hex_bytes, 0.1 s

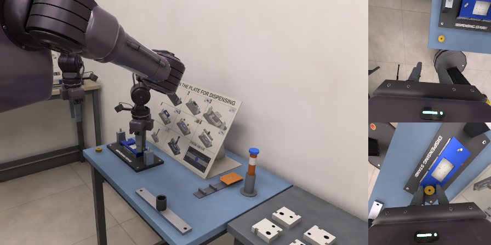R -146 505 1026, 0 100 0, 20 0 98, 33. L -404 414 1083, 0 100 0, 63 0 -78, 40. Base. Camera 565, 1 36 93, 100 -4 0

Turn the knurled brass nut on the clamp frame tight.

8088067FC80F7ED53FB41800800800800800800A2A800800800
